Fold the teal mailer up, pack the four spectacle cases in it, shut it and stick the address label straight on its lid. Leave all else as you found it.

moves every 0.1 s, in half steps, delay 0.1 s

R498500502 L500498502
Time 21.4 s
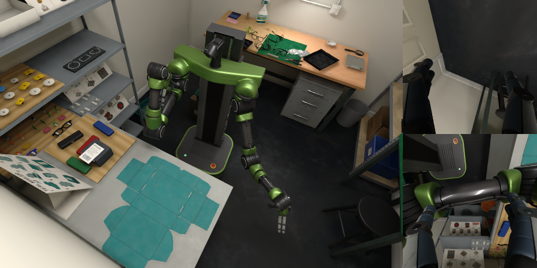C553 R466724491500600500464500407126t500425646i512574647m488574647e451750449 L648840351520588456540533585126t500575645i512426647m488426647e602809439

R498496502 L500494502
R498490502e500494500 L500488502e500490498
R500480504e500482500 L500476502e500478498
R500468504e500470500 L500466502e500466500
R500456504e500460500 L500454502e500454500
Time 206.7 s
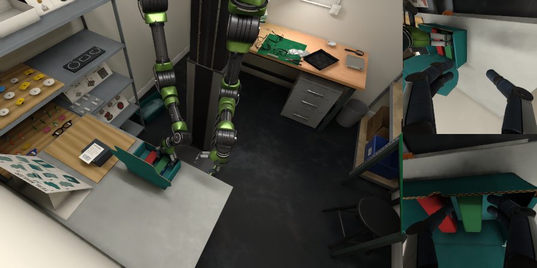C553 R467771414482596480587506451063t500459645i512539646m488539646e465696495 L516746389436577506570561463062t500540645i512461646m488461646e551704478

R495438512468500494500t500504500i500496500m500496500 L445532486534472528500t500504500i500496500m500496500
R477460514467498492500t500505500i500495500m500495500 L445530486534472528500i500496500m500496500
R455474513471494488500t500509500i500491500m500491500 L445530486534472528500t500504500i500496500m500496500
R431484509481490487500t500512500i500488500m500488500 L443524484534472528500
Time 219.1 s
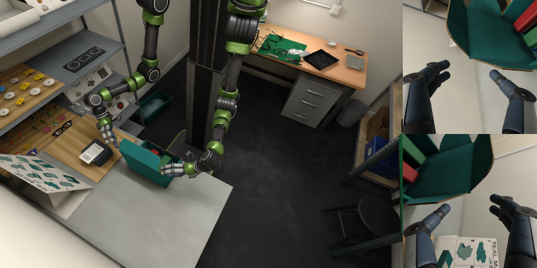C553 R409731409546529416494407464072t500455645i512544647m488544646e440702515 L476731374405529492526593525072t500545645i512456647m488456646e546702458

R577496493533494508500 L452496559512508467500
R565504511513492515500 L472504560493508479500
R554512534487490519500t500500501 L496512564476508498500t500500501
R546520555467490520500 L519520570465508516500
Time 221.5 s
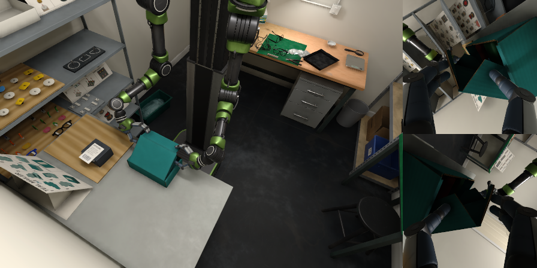C553 R435756439582534454553424538073t500454646i512545646m488544646e455704533 L487756412417534544497577436073t500546646i512455647m488456646e551704480

R486462503511544493500 L511462491510456495500
R486458501511548491500 L511460489514452497500
R486458501511550491500t500498500i500502500m500503500 L509460489514452497500t500502500i500499500m500497501
R490460501510548495500 L505460492510452495500
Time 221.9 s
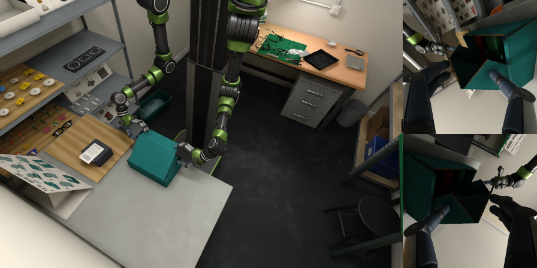C553 R433750439570534437556420519075t500453646i512544647m488545647e461704539 L488750409409533524515581443074t500546646i512455647m488454647e553704489

R496462502510548503500t500496500i500505500m500504500 L502462498505452490500t500504500i500496500m500496500
R506464502509546511500t500495500i500507500m500505500 L497464508497454486500t500506500i500493500m500495500
R516466505509544519500t500497500i500505500 L497466516489456481500t500504500i500495500m500496500
R520466505508542525500t500493500i500508500m500508500 L495466520485456479500t500508500i500492500m500492500
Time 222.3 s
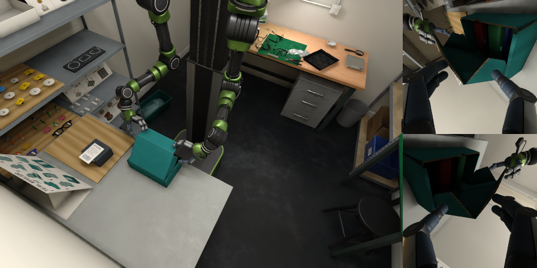C553 R433746439553540425562421501084t500449646i512550647m488550647e467701549 L487746409408540504532579448084t500551646i512450647m488450647e557702499

R522468506508540525500 L493468520483460479500
R514474503505530518500 L495474514487470485500
hold
R502492500
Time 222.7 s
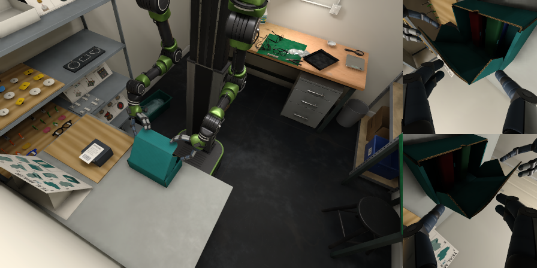C553 R435742440534548419569429487095t500443646i512556647m488556647e468699558 L487742411414548484549571450095t500557646i512445647m488444647e564699506

hold
hold
hold
R506518506500502498500 L502518506502500502500
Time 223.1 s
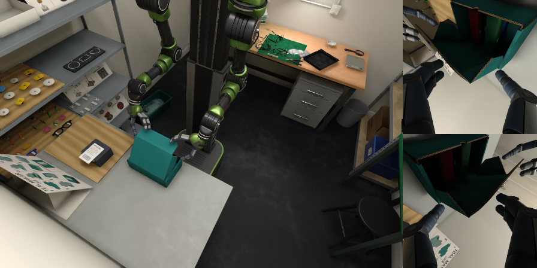C553 R435741439533548419569429486096t500443646i512556647m488556647e468699559 L487742411414548483549571450096t500557646i512445647m488444647e565699507

R509538513498502496500 L503538512502502504500
R511556519494496502500 L507556519496508504500
R512564523487488509500 L510564523486514505500
R512568525483482515500 L514568525478518504500
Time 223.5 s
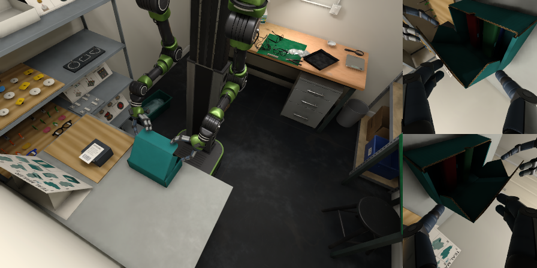C553 R436748441534546418570429489096t500443646i512556647m488556647e469698561 L487748413412546485546571447096t500557646i512444647m488444647e564699508

R514570527483480517500 L514570525475520506500
R513566521483480509500 L511566521483518511500
R511560513484484497500i500500499 L505560516495516516500
R510548503485486481500i500499499 L497548510508514523500
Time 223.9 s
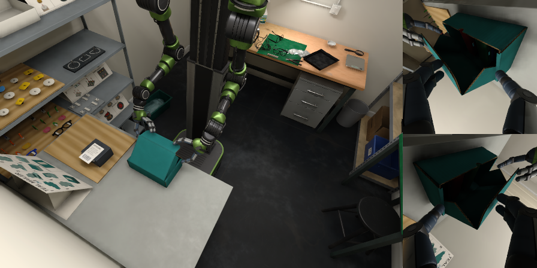C553 R439760445542539418573432505096t500443646i512557647m488556647e472697561 L489760417408539492535569436096t500557646i512443647m488444647e563698510

R508538497486490471500 L492538503516510527500
R505536492490500471500 L492536499518500523500
R503540492494512475500 L494540498517488517500m500501500
R501546492499522480500 L494546498515478511500t500497500i500502500m500503500
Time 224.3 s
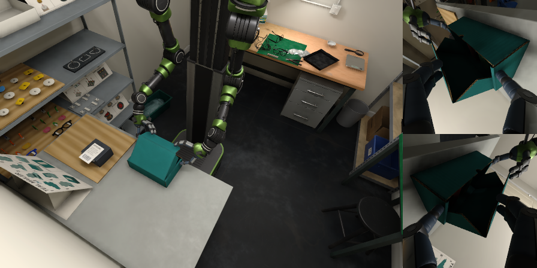C553 R439764444547529417564424509098t500441645i512555646m488558646e471699555 L488765417404529495526577442099t500559645i512443647m488441646e559700506

R503548492503530482500m500498500 L490550497518470507500t500493501i500505501m500506501
R507546486513532491500t500502500m500497500 L486546499514468495500
R511540483520532499500t500503501m500496501 L480540499511468485500t500494501i500504500m500507501
R509526483518524503500m500496501 L480528501507476484500t500497501i500501500m500506501
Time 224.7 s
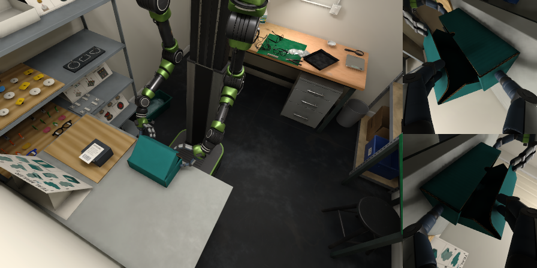C553 R439772442534531411560420495098t500441645i512555646m488557646e468699557 L487771416407530481536580452093t500555646i512448647m488442646e562700505

Rt500504501 Lt500499501i500499500m500504501
Li500498500
Rt500504501m500497501 L490504499502498498500t500499500i500498499m500503500
Rt500504501 Lt500499500m500502500
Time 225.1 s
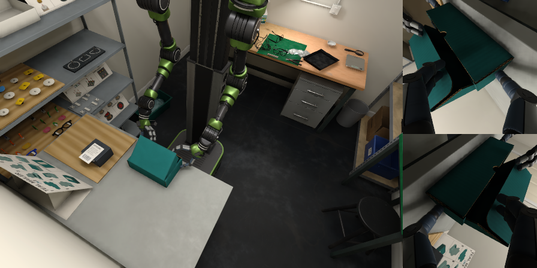C553 R439773441528536411561422488097t500442645i512555646m488557647e466699558 L486773416410535475543578455095t500557646i512447647m488442647e564700505

R504502494500500498500
Rt500504501m500496500 Li500499500
Li500499500
Rt500505501 L494502500t500499500
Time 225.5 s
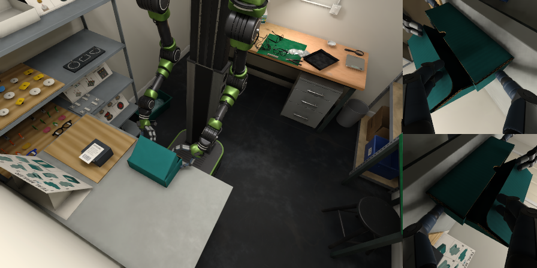C553 R439773441528536411561422487096t500442645i512555646m488556647e465699559 L486773416410535475543578455096t500558645i512446646m488442646e565700505

Li500499500
R500502496 L502502500502510506500
R496502498498500496500 L512500499501524510500
R494500500498500494500m500497500 L518484495503530514500t500499500i500499500m500501500
L519462493505528516500
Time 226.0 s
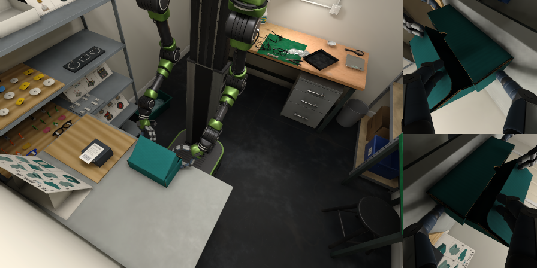C553 R439773442528535411561421488095t500444646i512555646m488557646e466699558 L487773416407533484536580452096t500558645i512445646m488444646e561700504

L515438489511516515500t500507500i500492500m500493500
Rm500495501 L509428489519504513500i500494500m500495500
Rt500502500m500494501 L503430486529494510500i500492500m500493500
Rt500501500 L499442482537488509500t500506500i500493500m500493500
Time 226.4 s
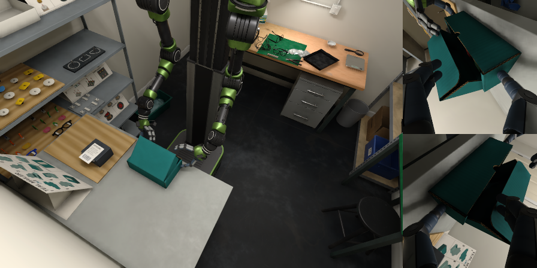C553 R439773441529535411560421488094t500445646i512555646m488558646e466699558 L489765414404527491528585456107t500564645i512439647m488439647e557701504

L498454476544488503500
R500500498500500500500t500500499m500494501 L496466472548490497500m500497500
L492478471547496487500
Rt500499500m500493501 L488488475542498479500
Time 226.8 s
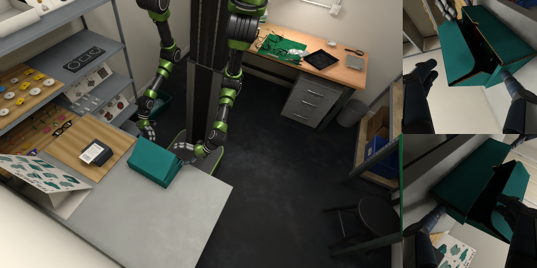C553 R439773441529534411560421489094t500445645i512555646m488557646e466699558 L488758411404528491529593479119t500569645i512433647m488432646e556702499

L483498481534502468500
Rt500499500 L479504484527504460500
Rt500499500 L475510488521506455500
Rt500499500 L473512488519506453500
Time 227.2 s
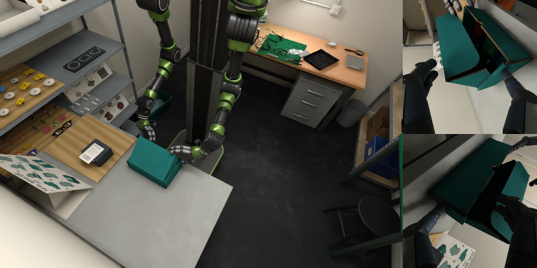C553 R439773441529534411560421489095t500444645i512555646m488556646e466699558 L486758408410545499545589495119t500569645i512433647m488432646e554704489

L477510490515504461500
L484506495
L492502499505502486500
hold
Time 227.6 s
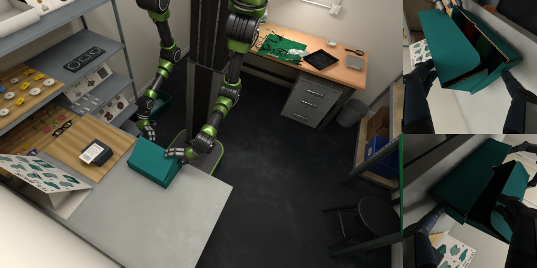C553 R439773441529534411560420489096t500443645i512555646m488556647e466699558 L482760407421561504561579501119t500569645i512432646m488432646e552704482

R500500502m500494501
hold
hold
L500506498498502500500i500502500
L502514494496506502500
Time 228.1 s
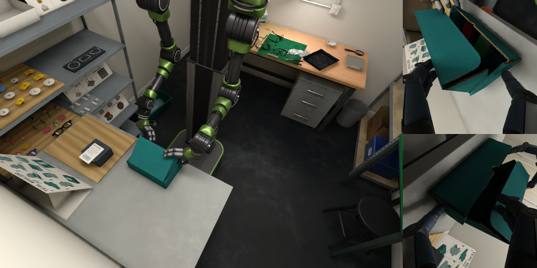C553 R439773441529534411560421489095t500443645i512555646m488556647e466699558 L482760407422562505562578501119t500569645i512432646m488432646e552704481

L502522496494508504500i500502501
R500502500502502502500 L504528502490510503500
R502504498505502508500 L503530508486510505500i500505502
R506504496507502515500m500498500 L505532512486510505500i500506502
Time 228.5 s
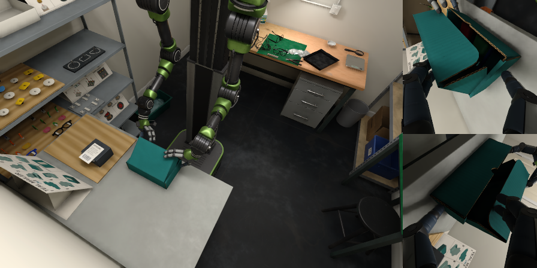C553 R439773441528535411560421488094t500443645i512555646m488553647e466699558 L482763406421561506561579495121t500569645i512429645m488432646e552704482

R508504497507504519500m500499500 L505534512486510505500i500507502
R510504497506504523500m500501500 L505534512486510505500i500508502
R508504495505504520500 L503528510488508503500
Rm500502500 Li500508502
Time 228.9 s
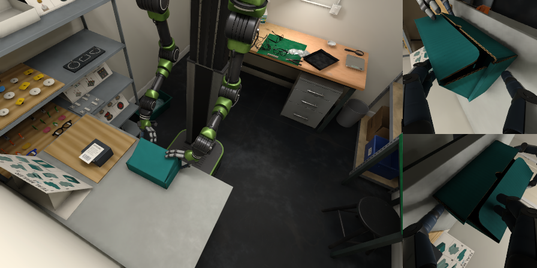C553 R440774441523541412567428484094t500443645i512555646m488553647e463699560 L483768408419559506558581486120t500569645i512431646m488432646e553704484

Rm500501500
Li500510503
Li500512504
Rm500500501 Li500513504
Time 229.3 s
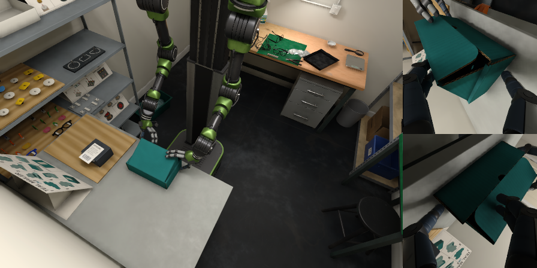C553 R440775441521542412570431483096t500443645i512555646m488556647e462699561 L483769408419558506556581484121t500569645i512428645m488432646e553704484

Li500514504
R502498498 L498504506i500515504
R506498496m500499500 L491504509i500516504
R508498497 L487504511i500517504
R510500495t500501500 L483504515498500500500
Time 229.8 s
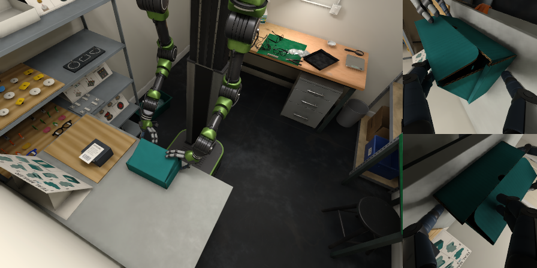C553 R441775440521543412570431483098t500441645i512555646m488556647e461699561 L482769408418557506556581485120t500569645i512430645m488432646e553704484

R508500495502502500500 L485504513500500502500i500517505
R508500495504504500500t500503501m500499500 L493504510504500506500i500517505
R507500492508506501500t500505501 L500504506503500508500t500499501i500517505
R505500490508508499500
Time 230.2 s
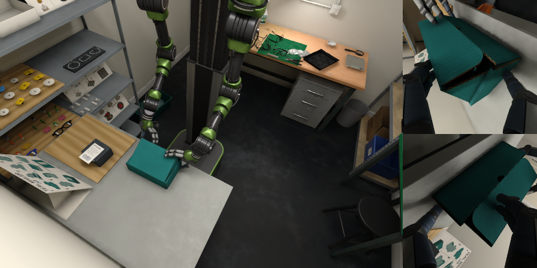C553 R441775440519545412571432480100t500439645i512555646m488558646e460699561 L481768409416554506553584486122t500572644i512432647m488432646e553704484

R503500488510510499500t500507501 Lt500496502
R503500486510510499500m500496501
R503500486510510499500t500507501 Lt500495502
Rt500508501m500493501 L498506506t500494502
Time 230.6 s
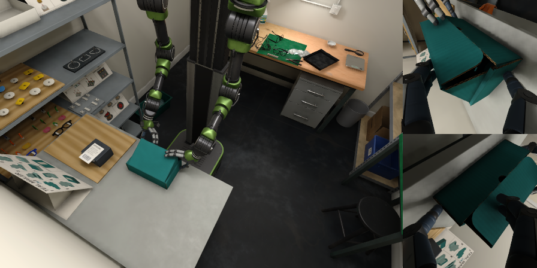C553 R441775440516548413570433476101t500440645i512555646m488561645e458699560 L481768409416554505553584486122t500572645i512432647m488432646e553704485

Rm500492502 Lt500493502i500516503
Rt500509501m500490502
Rm500489502 Lt500493502
Rm500488503 Lt500492502i500516502
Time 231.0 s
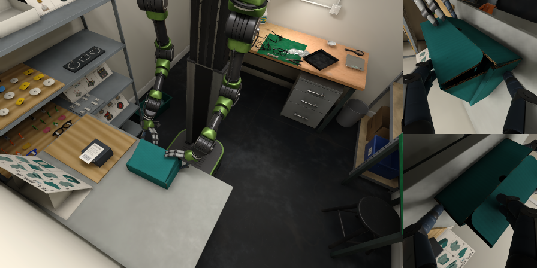C553 R442775439514549414570433474098t500443645i512555646m488560646e458699560 L481768409416554505553584487121t500571645i512432647m488432646e553704485

R501500492t500507501m500488502 Lt500492503
Rt500504501m500489502 Lt500491503
Rt500501501
R492502501498494500500t500499500 L502504504
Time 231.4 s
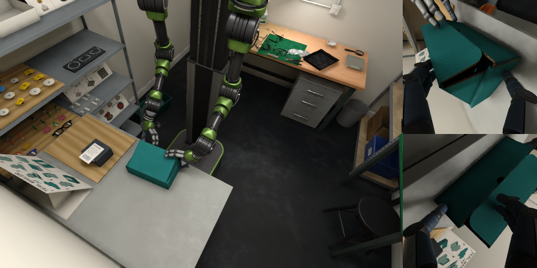C553 R442775439514549414569433474090t500448646i512555646m488556647e458700560 L481768409416554505553584487121t500570645i512431646m488432646e553704485

R481504511490486501500t500498500 L508504501t500491503i500518503
R475504512482476503500t500498500 L510504501
R476504504476470502500t500497500
R478502494474466504500t500496499m500498500 Lt500495501i500512502
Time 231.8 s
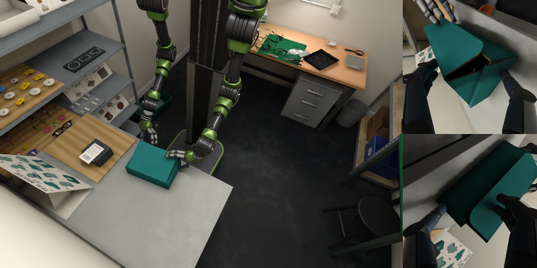C553 R439775440526541413572431489090t500446646i512555646m488550648e462699559 L483769409416554506553584487109t500564647i512443648m488432646e553704485

R477500488476468504500m500499500 Lt500497500i500506501
R481498487477474506500m500501500 L498498500t500499500i500502501
R497498482488488505500t500498500m500503500 L494500502t500501499i500499500
R513498481496498502500m500505499 L490498503502500500500t500505499i500494500m500498500
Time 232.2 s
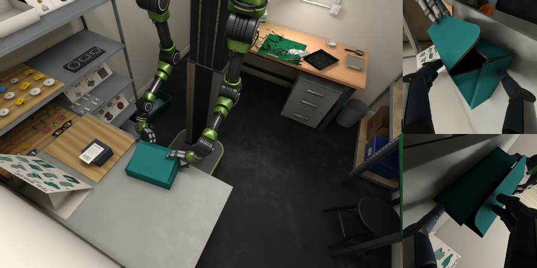C553 R437775437536533413574433505094t500442645i512555646m488551648e465701553 L482769409416554506552584487108t500563647i512443649m488432646e553704485

R515496487500504496500m500505499 L492496501506496504500t500507499i500492500
R509494493501506488500t500501500m500504499 L496492496512494507500t500508499i500490499m500497500
R502494498499504482500 L503492492515490509500t500507499i500490498m500498500
R500494498499504480500t500505501i500500501 L503492488517490509500t500506499i500492498m500497500
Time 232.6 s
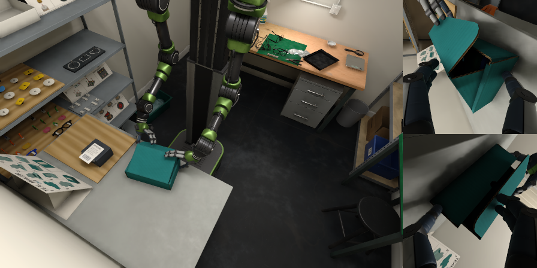C553 R438774436535532412571430503099t500439645i512556646m488555647e464701553 L481768408414551506551586492124t500573645i512433648m488429646e553704483

R498494496501506482500i500500501 L503494490513492509500i500494499
R498494494503510486500t500502500 L500496494510494505500t500502500i500496499m500498500
R498494494507512488500 L500494496506496504500t500500501
R498496494507512490500 L500496498504498502500t500499501i500499500
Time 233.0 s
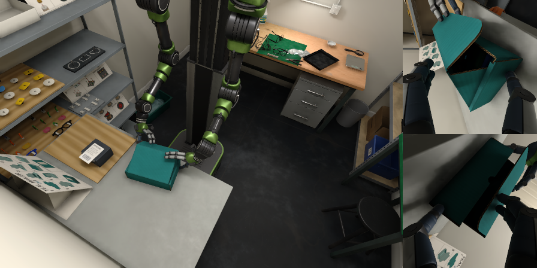C553 R438774435533530411565424499097t500442645i512557647m488556646e464701552 L481767407412548506548588500126t500577645i512427647m488426646e552704482

Ri500498500 Lt500498501
hold
R500498498502502498500
R500498500 Lt500498500
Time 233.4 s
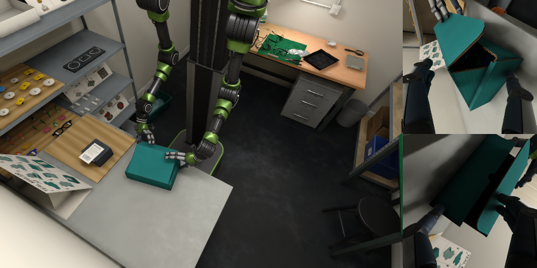C553 R438773435531531410562422495096t500443645i512556647m488556646e464701553 L482767407412547506547588501126t500576645i512426647m488426646e552704481

hold
Lt500498501
R498496506502502500500 L502498502t500498501
R491482515506504498500 L506496500
R480468525512502495500 L508494499500496496500
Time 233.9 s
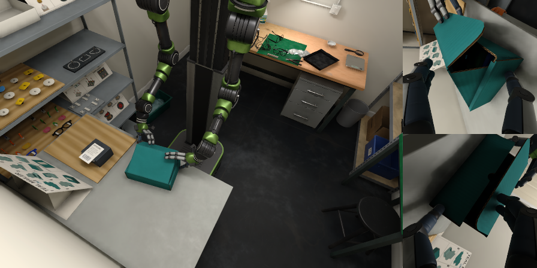C553 R437773435531532410562422494096t500443645i512556647m488556646e464701553 L482767407412547506548588500126t500575645i512426647m488426646e552704481

R464456524517492493500 L502488498499490488500
R455450517517478493500 L492484497498482476500t500501500
R458450503512470499500 L482480497496478468500
R467454492503464508500i500500501 L480482495496478468500
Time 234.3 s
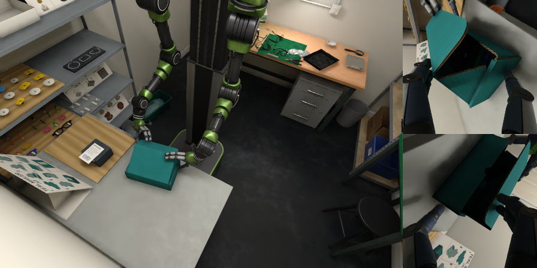C553 R432767438536538415560421490095t500443645i512556647m488556646e467701550 L482766406416554501554584503126t500575646i512426647m488426646e552704483

R481462483497464518500i500501500 L484486495498484478500
R490466475490466523500 L492492497499490488500
R498468472488466527500
R500470472486466529500
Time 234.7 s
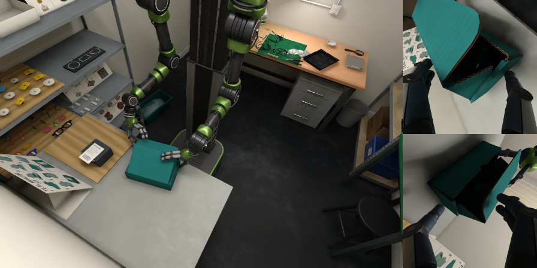C553 R429761435548540422567426503096t500443645i512556647m488556646e464702545 L479764405423564494563577507126t500575646i512426647m488426646e553704482

R500470470486466529500
R500474472486470527500i500499500
hold
R501490490493488510500
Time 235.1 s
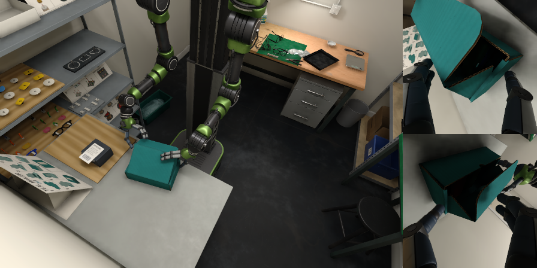C553 R429756430555543429576439522096t500443645i512556647m488556646e462703542 L479764405423564493564577507126t500575646i512426647m488426646e553704482

hold
hold
hold
hold
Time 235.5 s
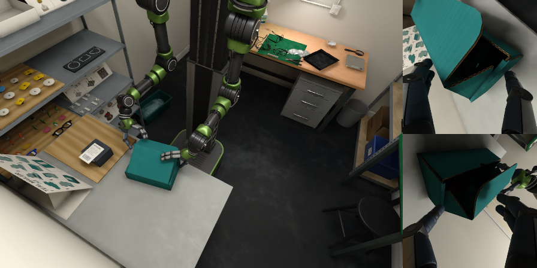C553 R429756430556543430576440525096t500443645i512556647m488556646e461703542 L479764405423564493564577507126t500575646i512426647m488426646e553704483

R502508502493494508500
R502520502487488513500
R502532502485488511500
R502538500488494503500
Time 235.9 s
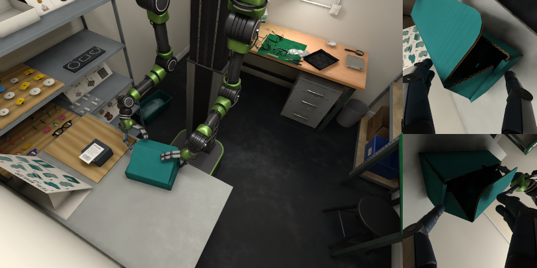C553 R429759430558542430578446532096t500443645i512556647m488556646e461703541 L479764405423564493564577507126t500575646i512426647m488426646e553704482

R502544498495502492500
R502544496501508482500 L500498502
R504538496504506474500 L496498504
R506530496502500468500 L492498505
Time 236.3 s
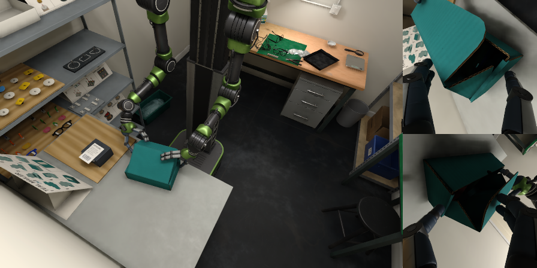C553 R430765429559537429574440531096t500443645i512557646m488556646e459704539 L479764405423564493564577507126t500575646i512426647m488426646e553704482

R508522497502494466500 L488498505
R510520497500494466500 L486500505
R508524495502504470500
R506530494506518474500
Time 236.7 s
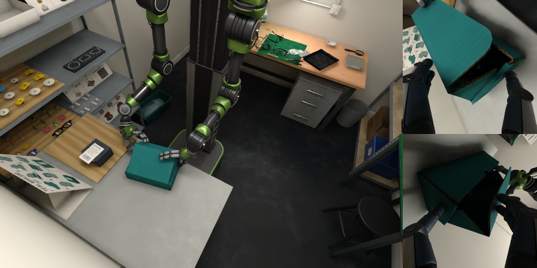C553 R430769428566525429561427531098t500442645i512557646m488558646e455704533 L477764406424564493564576507126t500578645i512426647m488426646e553704482

R509534489513528483500 Lt500497501
R513534487519530491500 Lt500496501
R513526489516524495500t500502501m500495501 L498500502
Rm500493501 Lt500495502
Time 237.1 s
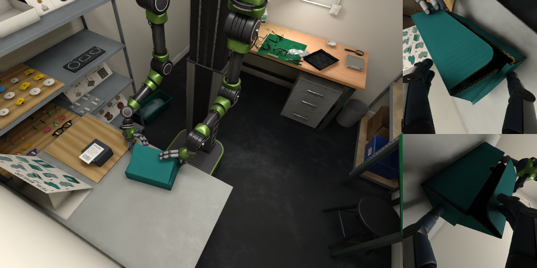C553 R431773427557527422560422517100t500441645i512556647m488561645e456704534 L477764406424565493564576507126t500578644i512426647m488426646e552704482

Rm500492502
Rt500503501m500491502 Lt500494503
Rm500491502 Lt500493503
Rm500490502 Lt500492503
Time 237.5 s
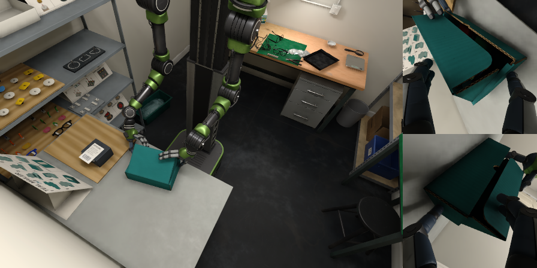C553 R431773427555528421561422515099t500441645i512556647m488560646e456704535 L477764406424565493564576507126t500578644i512426647m488426646e552704482

Rt500504501m500489502 Lt500492503
R508504499502500500500m500489502 L498502502500500502500t500492504
R510504497504502502500m500488502 L496506506496502502500t500492504
R512504495506504506500 L495512508494506502500t500491504
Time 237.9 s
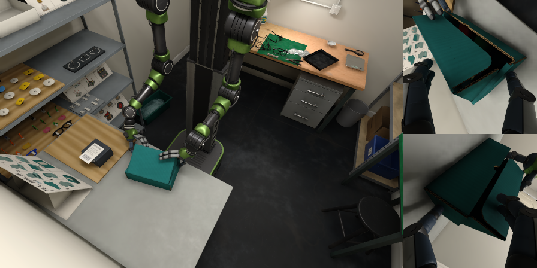C553 R431774426554529421562423514098t500442645i512556647m488558647e456704535 L478764406425565493565576505126t500577645i512426647m488426646e553704482

R514506495507506511500t500505501m500488501 L495520510492508501500
R516506495505506512500m500489501 L495524510492508503500t500491503
R514508495503504514500 L495526510492508503500
R514508497501502516500 L493526512492508501500t500492503
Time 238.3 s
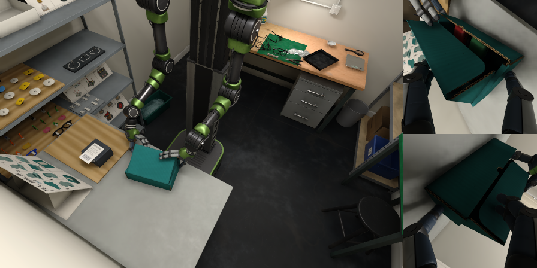C553 R432774426549534420568428511095t500442645i512556647m488552647e458704537 L478767407425566493566575499126t500575645i512424646m488426646e553704483

R514508499499500514500 L491526513490508497500
R514506499497500512500t500505501m500497501 L489524513490508495500
R512504499497500508500m500500501 L489518511492506495500i500504501
R510504499t500506501m500503500 Li500506502
